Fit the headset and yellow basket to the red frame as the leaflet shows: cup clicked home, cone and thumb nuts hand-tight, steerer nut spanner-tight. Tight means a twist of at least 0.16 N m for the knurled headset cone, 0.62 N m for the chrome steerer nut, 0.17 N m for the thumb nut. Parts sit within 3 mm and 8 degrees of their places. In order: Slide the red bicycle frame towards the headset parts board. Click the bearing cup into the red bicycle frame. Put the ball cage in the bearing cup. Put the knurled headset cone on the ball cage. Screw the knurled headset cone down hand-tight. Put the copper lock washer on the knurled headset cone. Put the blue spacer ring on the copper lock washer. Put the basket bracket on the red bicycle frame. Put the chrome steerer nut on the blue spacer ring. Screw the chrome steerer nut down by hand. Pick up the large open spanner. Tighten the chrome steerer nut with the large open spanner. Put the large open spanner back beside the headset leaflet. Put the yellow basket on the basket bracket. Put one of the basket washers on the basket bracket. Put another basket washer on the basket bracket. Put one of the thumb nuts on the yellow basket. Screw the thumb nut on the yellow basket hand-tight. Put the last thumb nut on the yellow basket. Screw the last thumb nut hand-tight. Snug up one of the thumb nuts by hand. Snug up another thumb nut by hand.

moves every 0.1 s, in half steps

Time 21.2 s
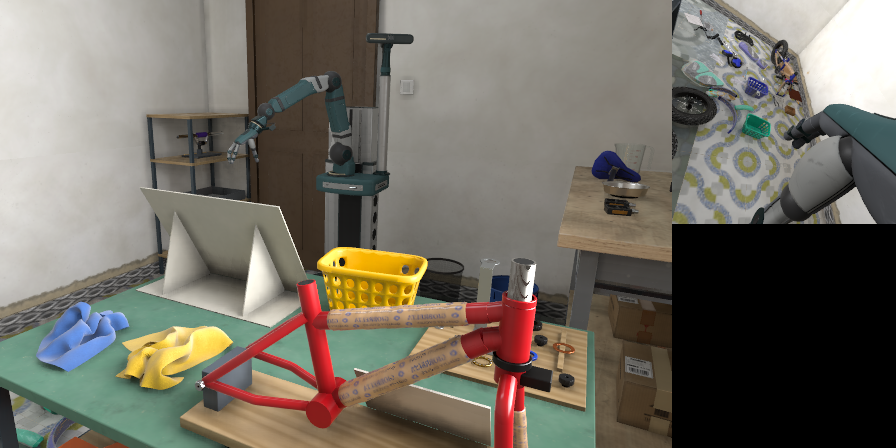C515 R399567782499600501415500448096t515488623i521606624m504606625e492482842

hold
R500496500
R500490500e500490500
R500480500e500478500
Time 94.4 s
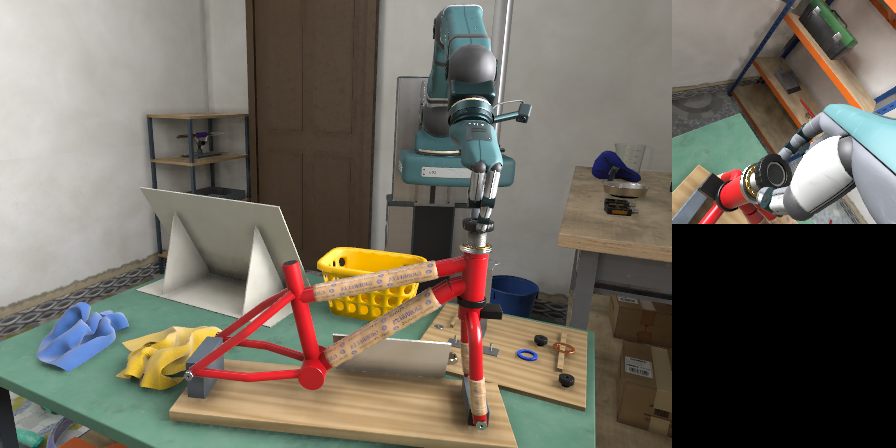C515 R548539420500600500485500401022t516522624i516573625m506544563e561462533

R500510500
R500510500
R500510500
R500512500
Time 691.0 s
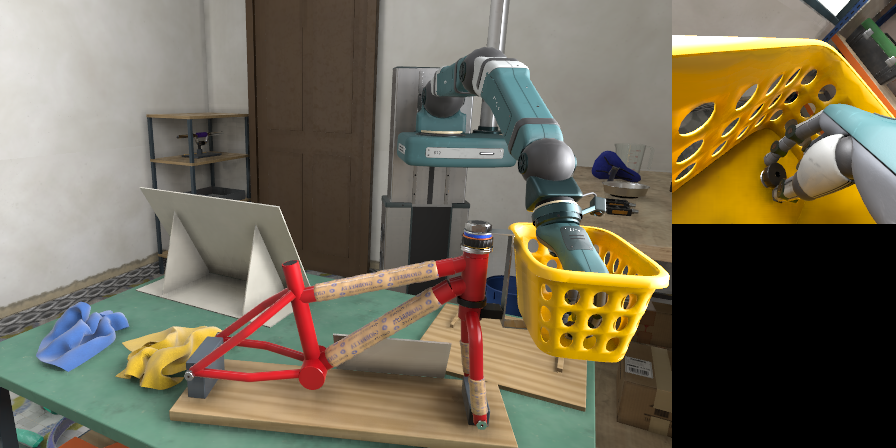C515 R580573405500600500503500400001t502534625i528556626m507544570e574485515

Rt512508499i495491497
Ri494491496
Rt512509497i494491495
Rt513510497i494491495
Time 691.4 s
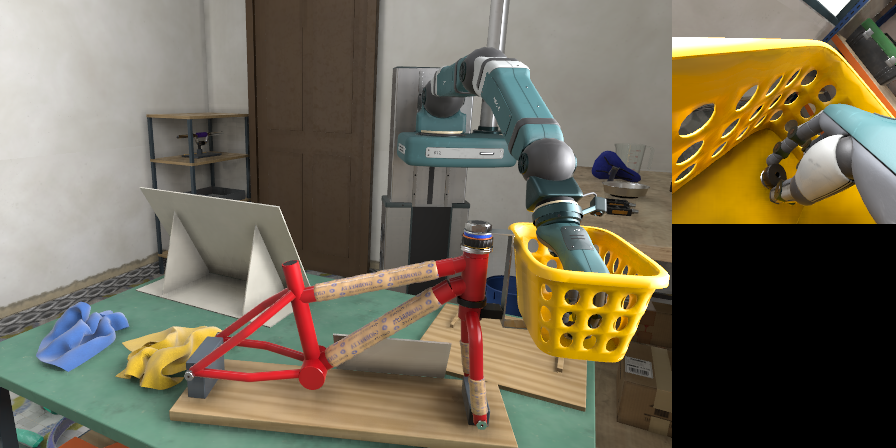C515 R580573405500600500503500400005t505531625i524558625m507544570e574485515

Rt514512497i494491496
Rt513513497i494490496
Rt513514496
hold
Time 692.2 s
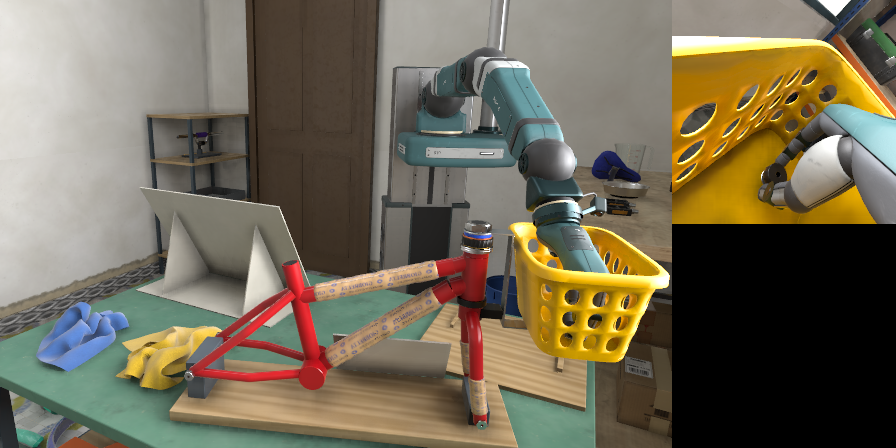C515 R580573405500600500503500400014t516525625i515566625m507544570e574485515

Rt488502500i510499500
Rt484506500i514495500
Rt488508500i512493500
Rt497510499i505491499
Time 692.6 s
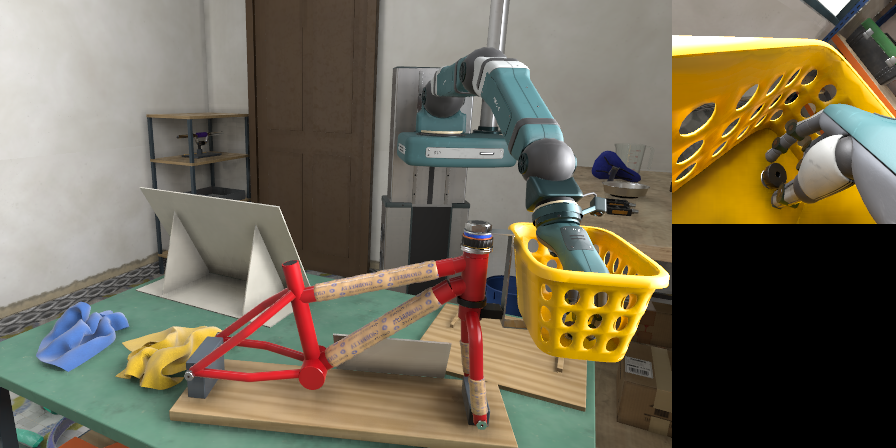C515 R580573405500600500503500400007t500530625i530561626m507544570e574485515

Rt506512499i497489498
Rt511513499i493487496
Rt512508500i494491497
Rt511508499
Rt511508499i494492497
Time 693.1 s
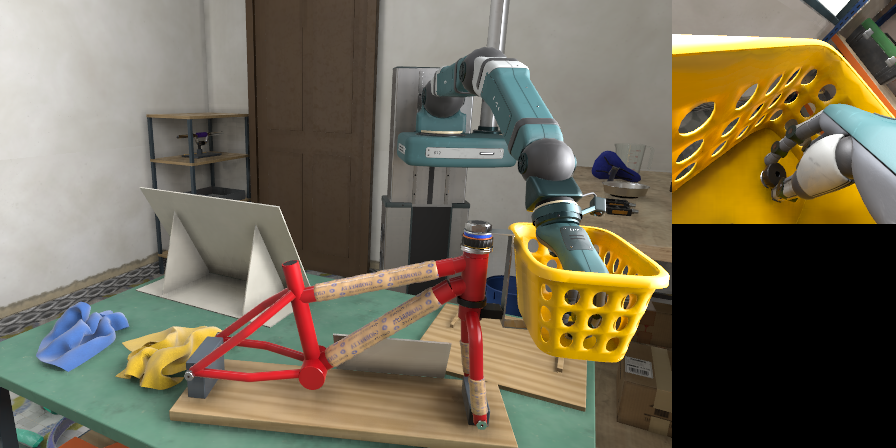C515 R580573405500600500503500400001t503534625i527557625m507544570e574485515

Rt512509498i494491496
Rt513509498i494491496
Rt514510497i494491496
Rt515511497
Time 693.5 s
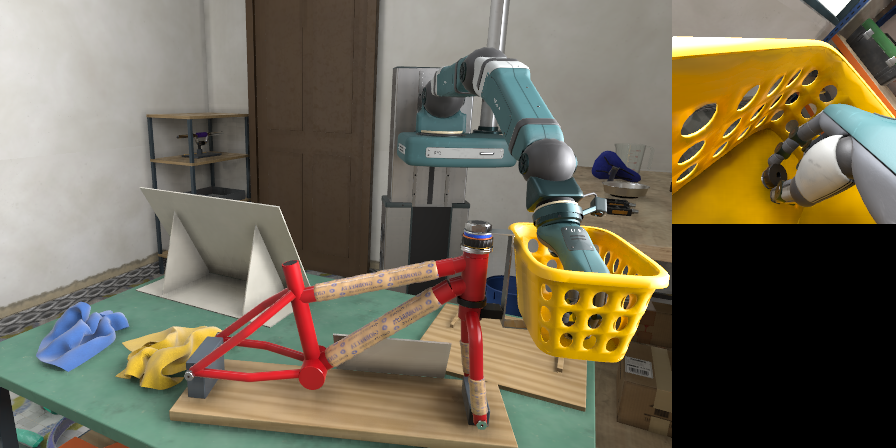C515 R580573405500600500503500400005t504532625i522559625m507544570e574485515

Ri495490496
Rt514513497
Rt509499500i496502500
Rt508497500i498505500
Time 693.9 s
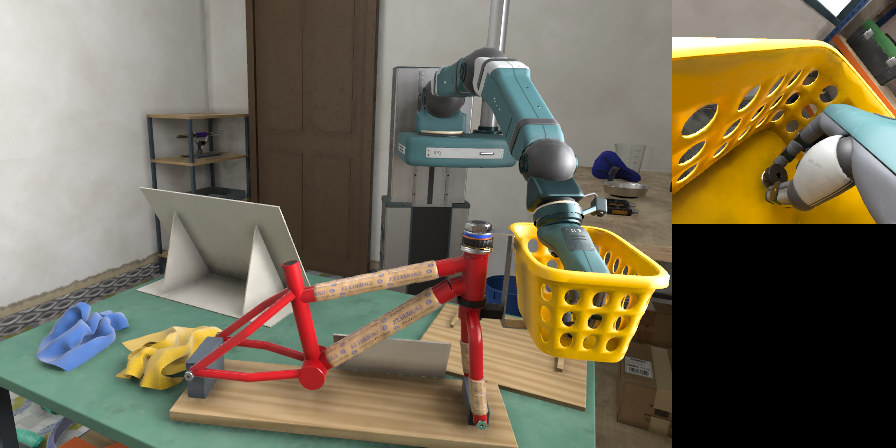C515 R580573405500600500503500400009t510528625i516561625m507544570e574485515

Rt507496500i499506500
Rt500498500i502504500
Rt492500500i509501500
Rt485504500i513496500
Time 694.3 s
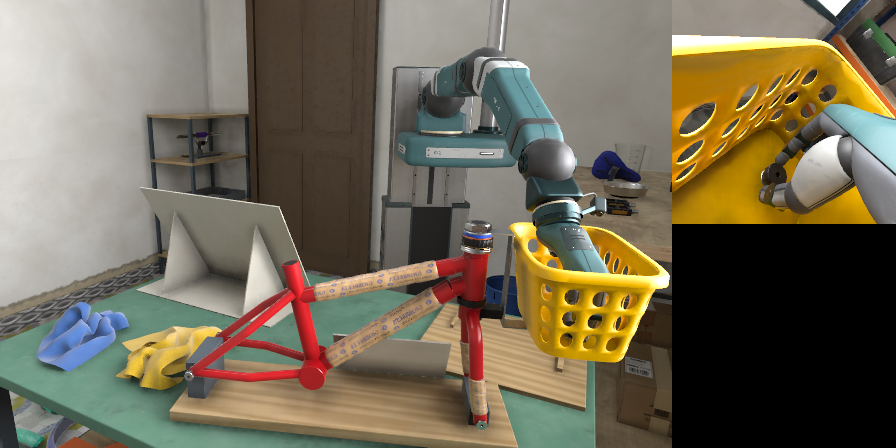C515 R580573405500600500503500400015t513525625i518566626m507544570e574485515

Rt485507500i513493500
Rt492509499i507492499
Rt502511499i499490498
Rt510513499i494487497
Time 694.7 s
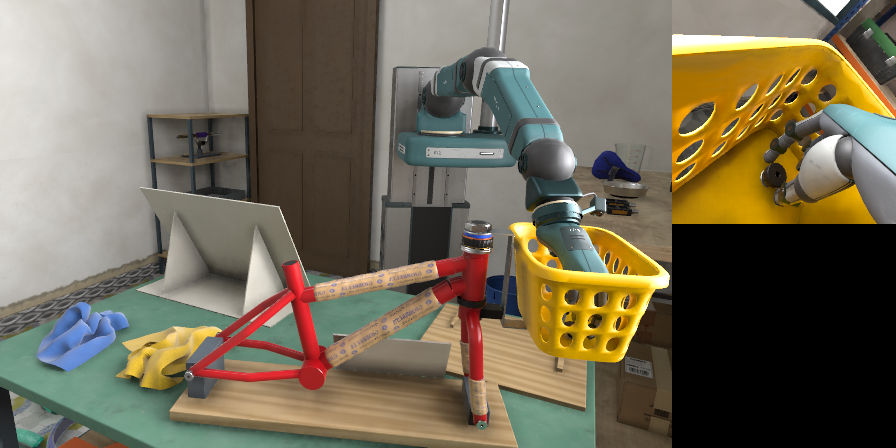C515 R580573405500600500503500400002t500534625i530558625m507544570e574485515

Rt511512499i493488496
Rt512507500i495491497
Rt512507499i495492496
Ri495492496
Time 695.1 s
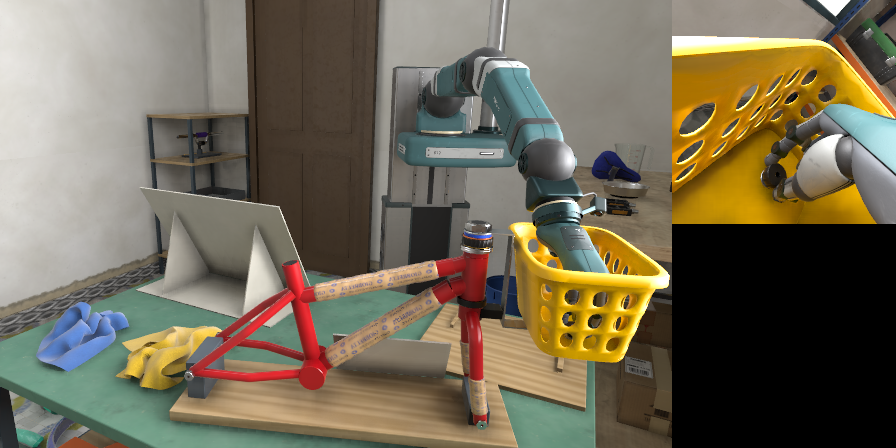C515 R580573405500600500503500400001t502534625i527556625m507544570e574485515

Rt514508498i494492496
Rt515509498i494491496
Rt516510497i494491496
Rt516511497i495490496
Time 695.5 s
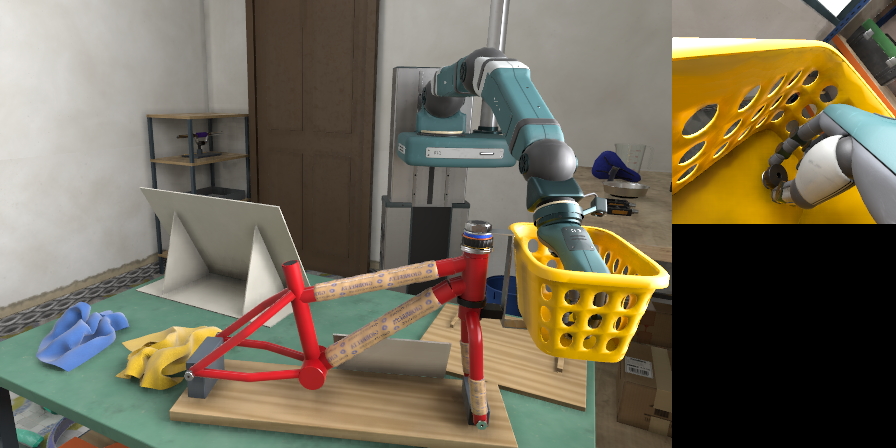C515 R581573405500600500503500400004t503532624i522559625m507544570e574485515

Ri496490496
Rt515513497
Rt512497501i497504500
Rt511495501i497507500
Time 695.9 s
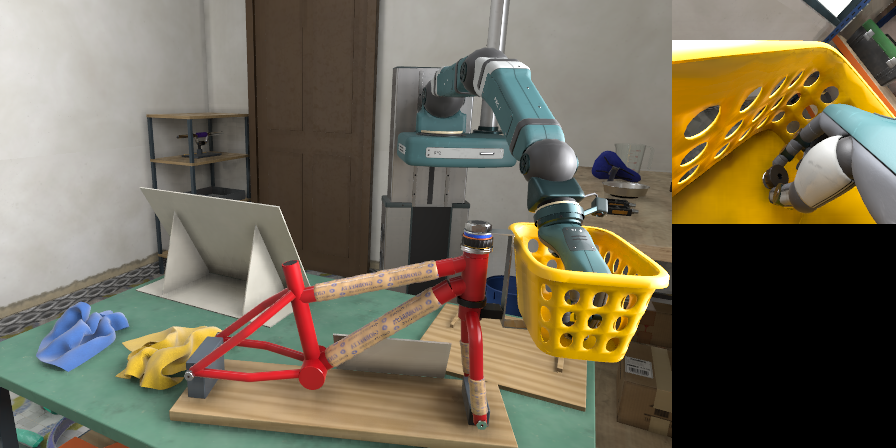C515 R581573405500600500503500400008t506529624i517561625m507544570e574485515

Rt509495501i499506500
Rt498499500i505502500
Rt488503500i511498500
Rt485507500i514494500
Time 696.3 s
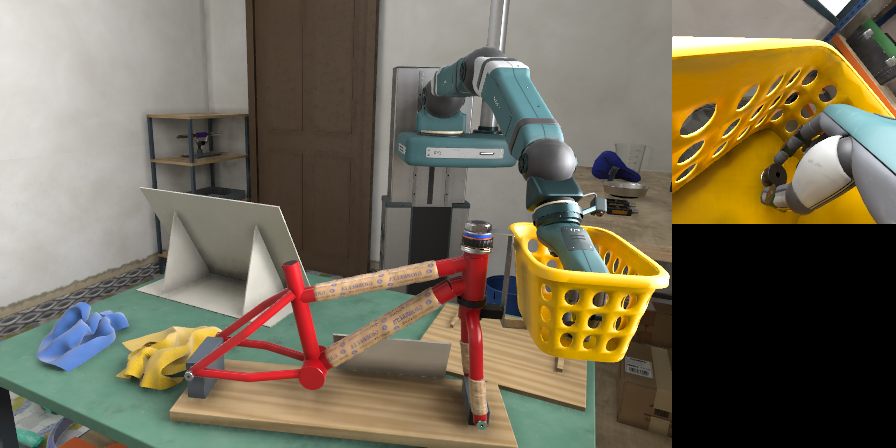C515 R580573405500600500503500400015t510525625i521566625m507544570e574485515

Rt489508500i510492500
Rt499510499i503491499
Rt507512499i495488498
Rt511513498i493487496
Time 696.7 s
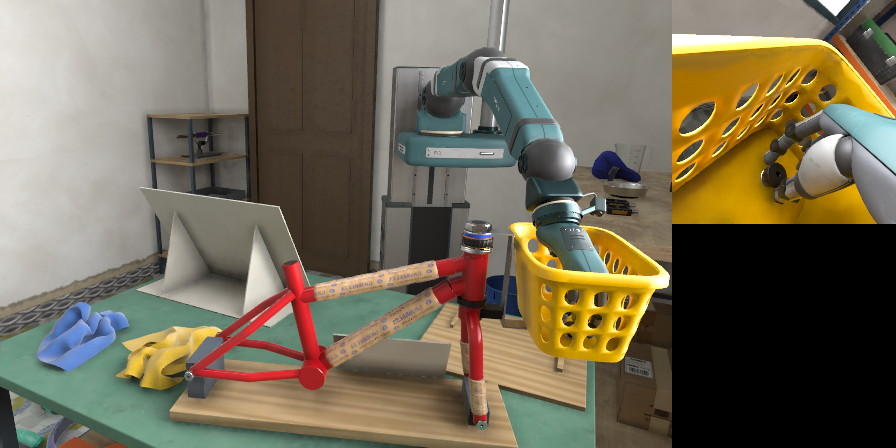C515 R580573405500600500503500400001t501534625i529557625m507544570e574485515

Rt512508500i494491497
Rt511508499
Rt511508499i494491496
Rt512509498i494491496
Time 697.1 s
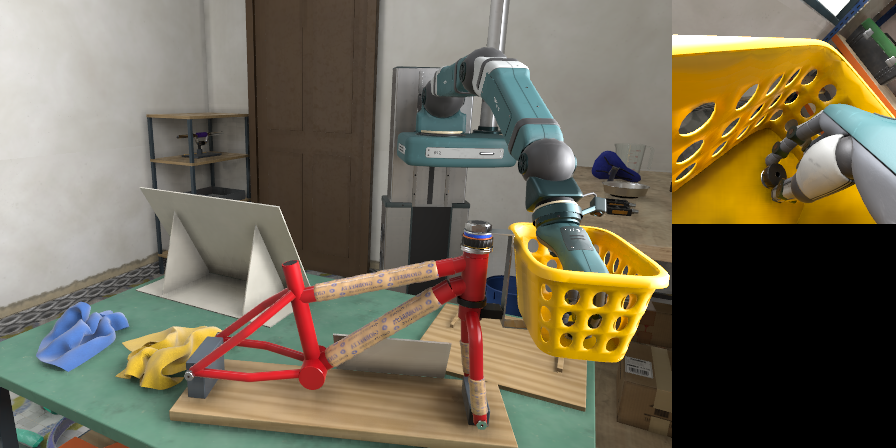C515 R580573405500600500503500400002t503533625i525557625m507544570e574485515

Rt513509498i494491496
Rt515510497i495491496
Rt515511497i495491496
Rt516512497i496490496
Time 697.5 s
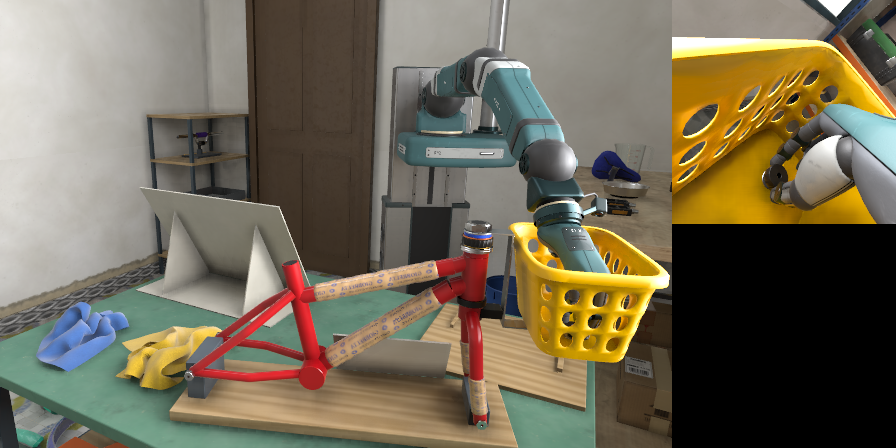C515 R581573405500600500503500400006t504531624i519560625m507544570e574485515

hold
Rt512510498i499491497
Rt511503500i498499499
Rt511496501i497506500
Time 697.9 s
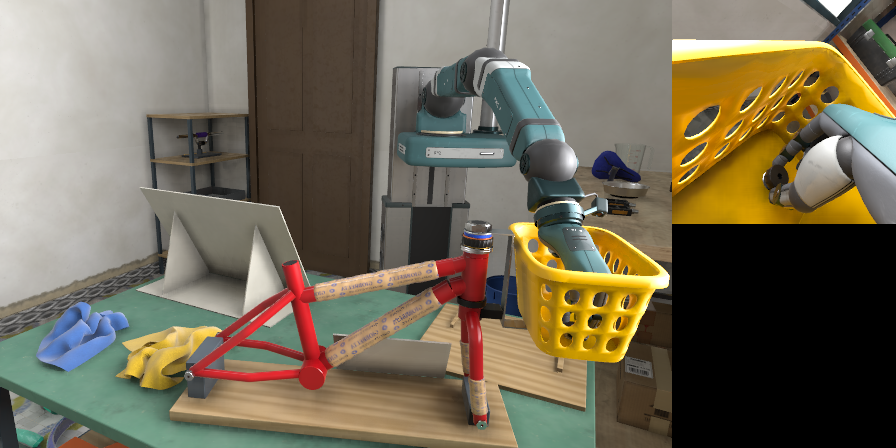C515 R581573405500600500503500400009t506529624i517561625m507544570e574485515

Rt511495501i497507500
hold
Ri500502500
Rt500499500
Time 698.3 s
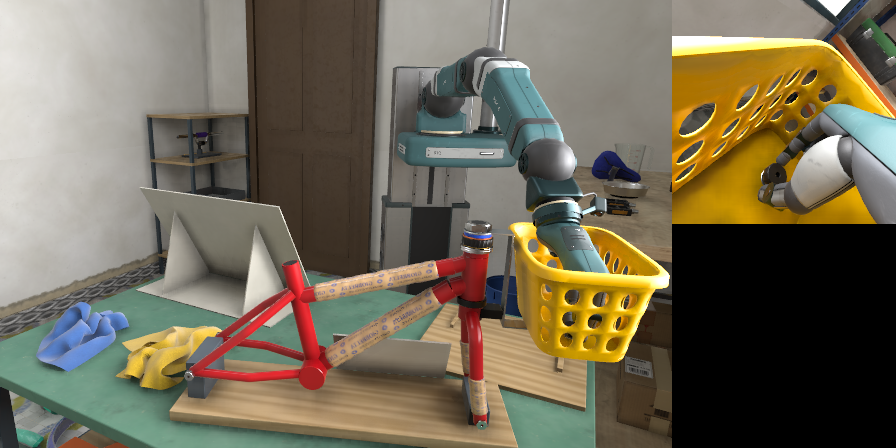C515 R580573405500600500503500400016t516525625i515567625m507544570e574485515

Rt500500499
Ri500501500m500500501
Rm499499503
Rm499499503
Rt499499500i500502500m499500502
Ri500502500m500500501
hold
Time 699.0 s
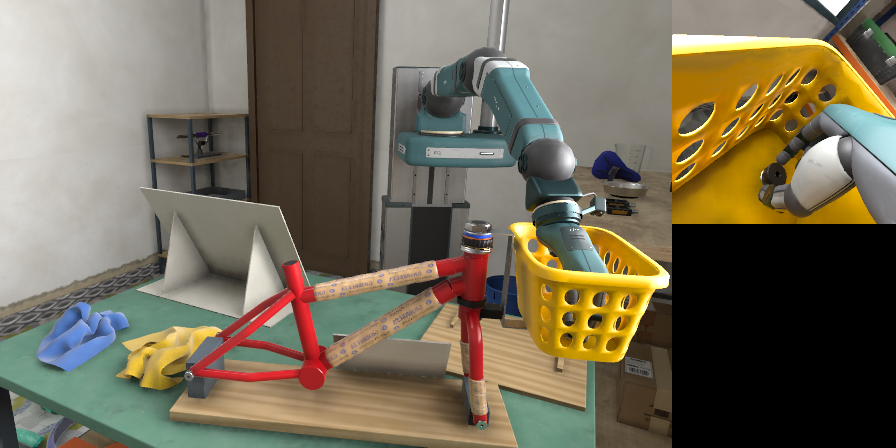C515 R580573405500600500503500400016t515525624i515569625m506543574e574485515

R500500500501494504500t500499500m500500501
R502500500500488508500
R504500501498486511500
R502500502498484511500
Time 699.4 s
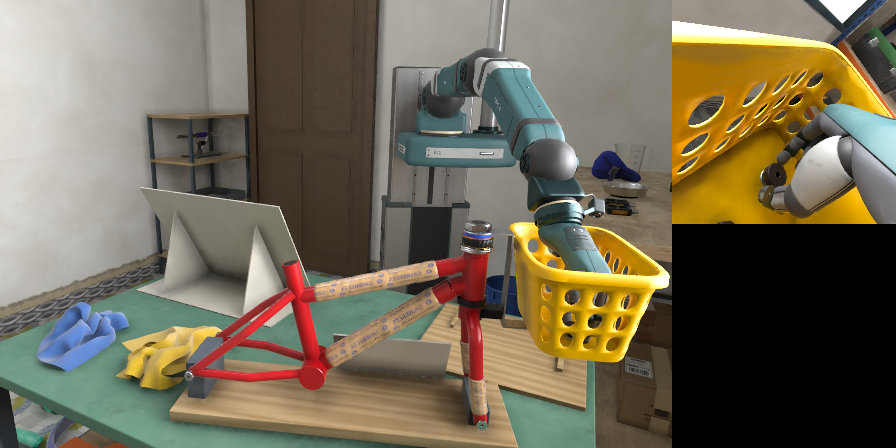C515 R580573405495600500509500400018t515524624i515570625m506543574e574485515

R502500502500486510500
R502500500500490508500
hold
hold
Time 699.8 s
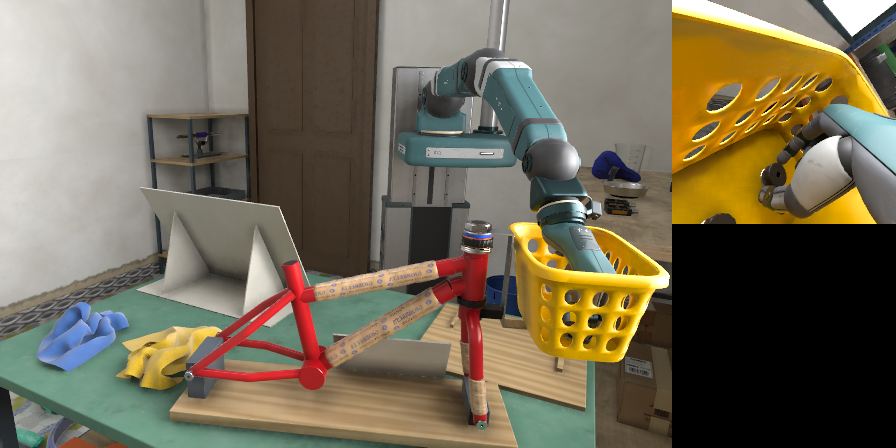C515 R580573405490599499517500401018t515524624i515570625m506543574e574485515

R500500500500500500500t500501500i500499500
Rt500505500i500495500
hold
Rt500505500i500495500
Rt500499500i500495500
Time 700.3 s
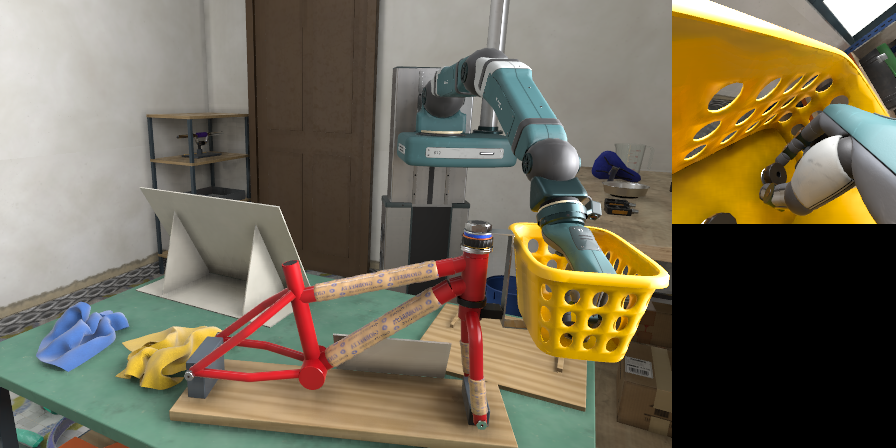C515 R580573405490599499517500401013t515527625i515565626m506543574e574485515

Ri500495500
Rt500502499i500498499
Rt501516496i502488496m500500498
Rt503527491i504478491m500500497
Rt503533488i505472487
Rt503531488m500500497
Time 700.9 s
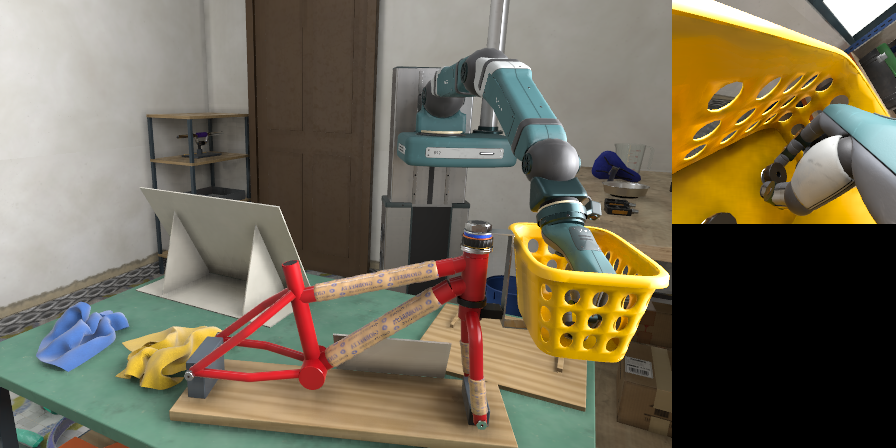C515 R580573405490599499517500401009t516529624i516562625m506544572e574485515

Rm500500497
Rm500500497
Rm500500497
hold
Rm500500497
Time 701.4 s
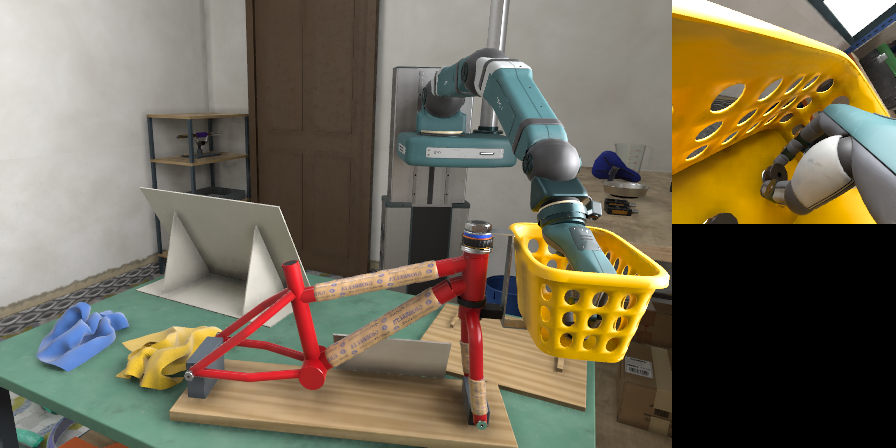C515 R581573405490599499517500401008t516529624i517562625m506544568e575485515

R498500500500504498500
R498500498501508494500m500500497
R498498498502512491500
R496498499502512491500
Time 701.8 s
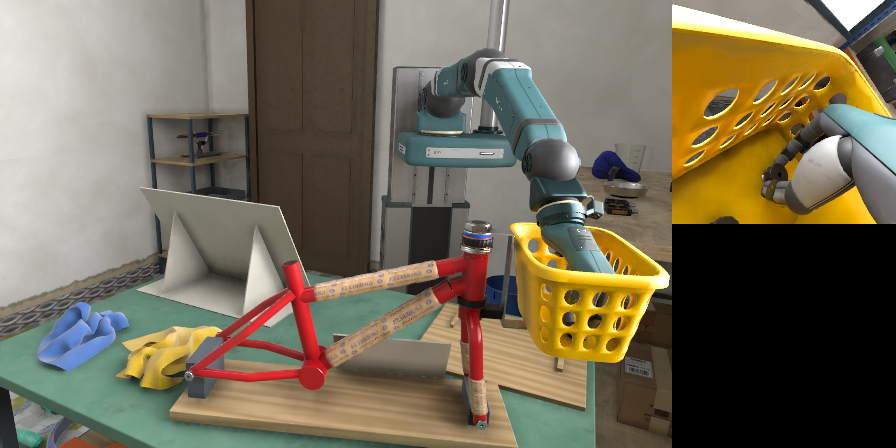C515 R581573405493600500512500401008t515529624i517562625m506544565e574485515

R496500499500514492500m500501498
R496498499500514490500
R496498499500514490500
R494500499500514492500
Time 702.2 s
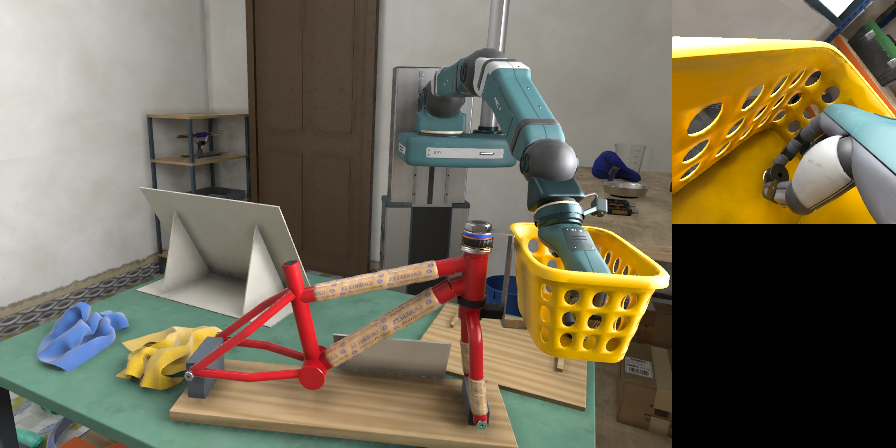C515 R581573405500600500503500400009t513529624i517561625m506545563e574485515

R494498499500514492500t507529488
R494498499500514490500
R496500501500514490500
R498500500498512492500t505525491i503477490
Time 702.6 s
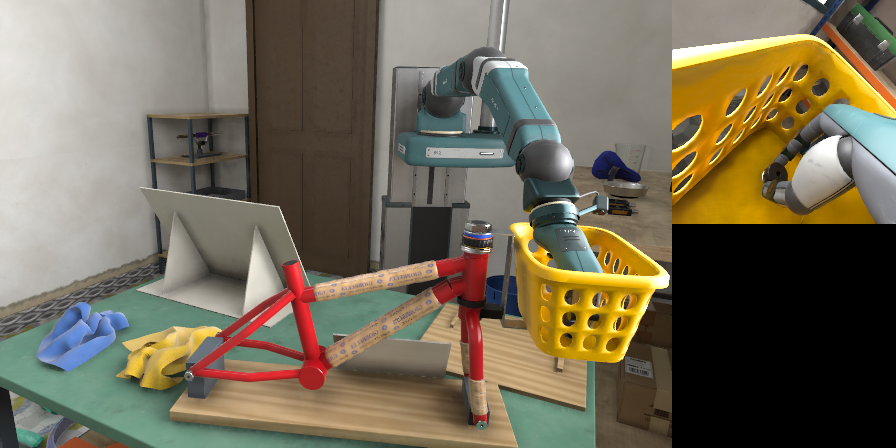C515 R580573405506600500494500400009t514529624i517561625m506545563e573484515

R498500500498512492500t506527490i503475489
R498500500500514490500
R498500500500510492500t507528489i502474488
Rt507529488i501472487
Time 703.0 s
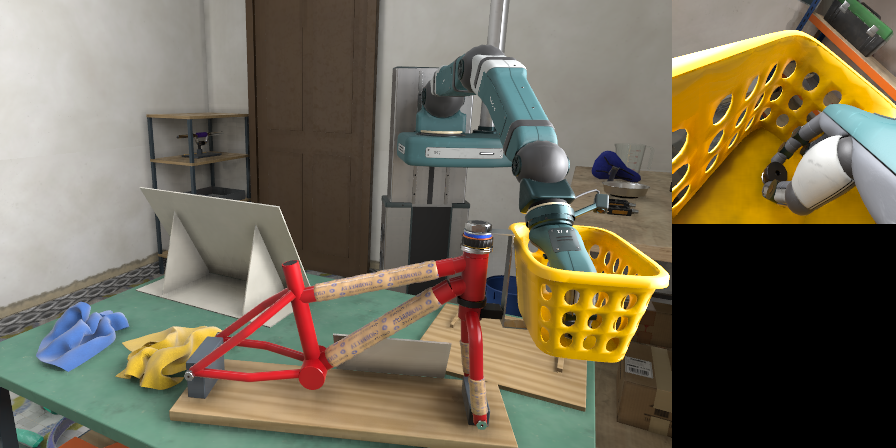C515 R580573405513599499484501401008t514530624i520561625m506545563e573483515

hold
R500500500500500500500t508529488
hold
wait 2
R498498500500498502500t507523493i503479492
